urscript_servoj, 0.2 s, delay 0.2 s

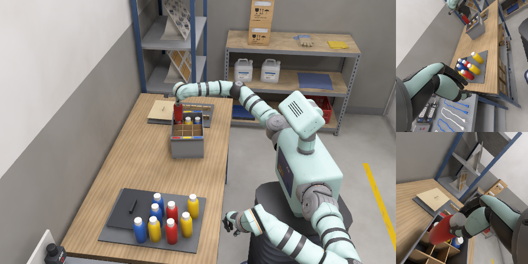R joints 83 87 -77 73 92 -117 144, 490 -642 300, 12 -23 -97, -19 -96 21, 25, tips 13 16 105, 18 54 105, 3 53 105. L joints 28 100 2 120 148 -79 1, 363 280 341, 4 -4 -100, -50 86 -6, 12, tips 12 -27 105, 17 -52 105, 4 -51 106. Torso joints 301. Base. Camera 554 993 1307, -8 -80 -60, -99 11 -1
servoj([1.4553, 1.5200, -1.3398, 1.2727, 1.6077, -2.0403, 2.5150]) # right
rq_move(176) # right
set_thumb([0.013, 0.016, 0.105]) # right
set_index([0.018, 0.054, 0.105]) # right
set_middle([0.003, 0.053, 0.105]) # right
servoj([0.4835, 1.7456, 0.0299, 2.0971, 2.5792, -1.3818, 0.0142]) # left
rq_move(218) # left
set_thumb([0.012, -0.027, 0.105]) # left
set_index([0.017, -0.052, 0.105]) # left
set_middle([0.004, -0.051, 0.106]) # left
set_torso([0.301])
set_base([0.000, 0.000, 0.0000])

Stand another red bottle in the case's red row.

servoj([1.3943, 1.5006, -1.3521, 1.2798, 1.5712, -1.9731, 2.5401]) # right
rq_move(222) # right
set_thumb([0.015, 0.035, 0.101]) # right
set_index([0.017, 0.043, 0.102]) # right
set_middle([0.004, 0.046, 0.103]) # right
servoj([0.4796, 1.7455, 0.0334, 2.0968, 2.5795, -1.3819, 0.0133]) # left
set_index([0.018, -0.052, 0.105]) # left
set_middle([0.004, -0.052, 0.106]) # left
